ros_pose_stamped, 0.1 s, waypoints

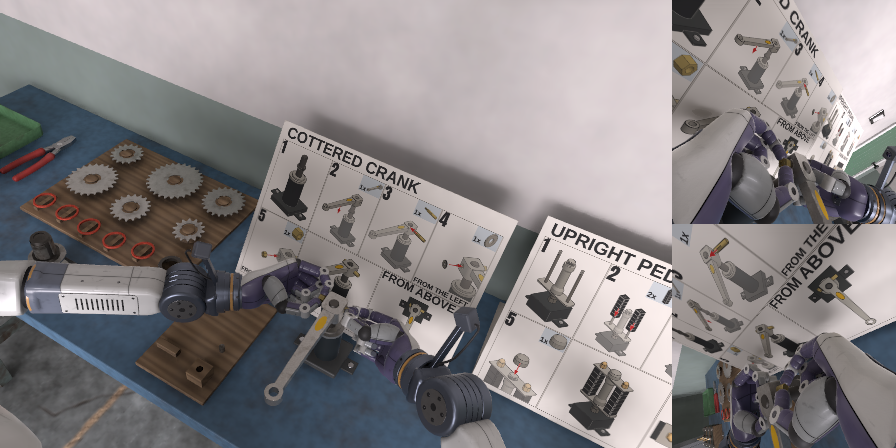R 565 -34 124, -2 100 0, 77 1 -64, 0, tips 18 35 106, 19 55 108, 6 45 62, -10 43 56, -22 42 51. L 566 -4 124, -3 -100 -2, -100 4 -2, 1, tips 18 -34 106, 18 -57 108, 6 -45 64, -10 -42 57, -22 -41 51. Base. Camera 109 -196 775, 66 28 -70, 48 -87 10
right_pose: {position: {x: 0.5647, y: -0.0336, z: 0.1243}, orientation: {x: -0.638, y: -0.305, z: -0.293, w: 0.643}}
right_gripper: {position: 0.0000}
right_thumb: {thumb_x: 0.0181, thumb_y: 0.0351, thumb_z: 0.1061}
right_index: {index_x: 0.0193, index_y: 0.0550, index_z: 0.1081}
right_middle: {middle_x: 0.0061, middle_y: 0.0450, middle_z: 0.0623}
right_ring: {ring_x: -0.0098, ring_y: 0.0426, ring_z: 0.0558}
right_little: {little_x: -0.0219, little_y: 0.0418, little_z: 0.0512}
left_pose: {position: {x: 0.5663, y: -0.0040, z: 0.1244}, orientation: {x: 0.492, y: -0.519, z: 0.490, w: 0.498}}
left_gripper: {position: 0.0014}
left_thumb: {thumb_x: 0.0178, thumb_y: -0.0345, thumb_z: 0.1058}
left_index: {index_x: 0.0184, index_y: -0.0571, index_z: 0.1080}
left_middle: {middle_x: 0.0063, middle_y: -0.0446, middle_z: 0.0638}
left_ring: {ring_x: -0.0097, ring_y: -0.0424, ring_z: 0.0569}
left_little: {little_x: -0.0217, little_y: -0.0414, little_z: 0.0515}
base: {forward: 0.0000, left: 0.0000, turn_left: 0.000}

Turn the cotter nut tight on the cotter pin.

right_pose: {position: {x: 0.5640, y: -0.0339, z: 0.1248}, orientation: {x: -0.639, y: -0.303, z: -0.296, w: 0.642}}
right_gripper: {position: 0.0008}
right_thumb: {thumb_x: 0.0191, thumb_y: 0.0400, thumb_z: 0.1043}
right_index: {index_x: 0.0197, index_y: 0.0492, index_z: 0.1048}
right_middle: {middle_x: 0.0061, middle_y: 0.0447, middle_z: 0.0631}
right_ring: {ring_x: -0.0101, ring_y: 0.0413, ring_z: 0.0573}
right_little: {little_x: -0.0214, little_y: 0.0413, little_z: 0.0515}
left_pose: {position: {x: 0.5642, y: -0.0046, z: 0.1250}, orientation: {x: 0.645, y: -0.302, z: 0.277, w: 0.645}}
left_gripper: {position: 0.0074}
left_thumb: {thumb_x: 0.0179, thumb_y: -0.0304, thumb_z: 0.1062}
left_index: {index_x: 0.0179, index_y: -0.0620, index_z: 0.1080}
left_middle: {middle_x: 0.0063, middle_y: -0.0442, middle_z: 0.0658}
left_ring: {ring_x: -0.0093, ring_y: -0.0420, ring_z: 0.0585}
left_little: {little_x: -0.0212, little_y: -0.0405, little_z: 0.0532}
base: {forward: 0.0001, left: 0.0002, turn_left: 0.001}
